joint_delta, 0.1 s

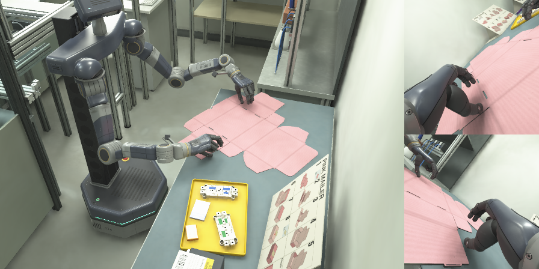R joints 44 39 -32 75 88 -58 -63, 633 -227 885, 53 46 -71, 53 48 70, 45, tips 8 15 124, 24 75 125, 6 75 125, -10 40 66, -21 39 60. L joints 20 48 -16 66 60 -63 -47, 688 157 886, 38 -33 -86, -65 57 -51, 49, tips 16 -11 125, 24 -75 125, 6 -75 126, -10 -40 66, -22 -39 59. Torso joints 467. Base. Camera 932 -1376 1954, -23 73 -64, 96 30 0

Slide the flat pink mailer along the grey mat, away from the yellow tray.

R493500499486504503490510t508490501i500500500m500500500r500500500l500500500 L497495500486504507488511t502510499i500500500m500500500r500500500l500500500 T499 B500500500
